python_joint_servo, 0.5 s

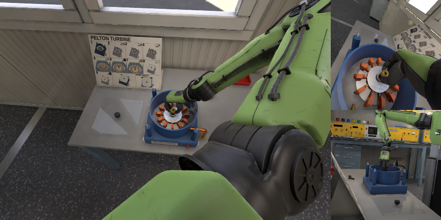R joints -51 107 128 -23 90, 372 -295 136, -1 1 -100, 92 38 -1, 17, tips 15 31 124, 24 64 125, 7 63 124, -10 43 56. Torso joints 705. Base. Head -37 57. Camera 105 -43 707, 43 -33 -84, -61 -80 0
arm.servo_j([-0.896, 1.874, 2.232, -0.408, 1.573])
arm.gripper.move(0.017)
arm.move_thumb(0.015, 0.031, 0.124)
arm.move_index(0.024, 0.064, 0.125)
arm.move_middle(0.007, 0.063, 0.124)
arm.move_ring(-0.010, 0.043, 0.056)
torso.move(0.705)
base.move(0.000, 0.000, 0.000)
head.move(-0.651, 1.001)

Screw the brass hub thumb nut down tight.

arm.servo_j([-0.980, 2.097, 2.305, -0.675, 2.051])
arm.gripper.move(0.002)
arm.move_thumb(0.019, 0.053, 0.116)
arm.move_index(0.022, 0.055, 0.123)
arm.move_middle(0.006, 0.055, 0.121)
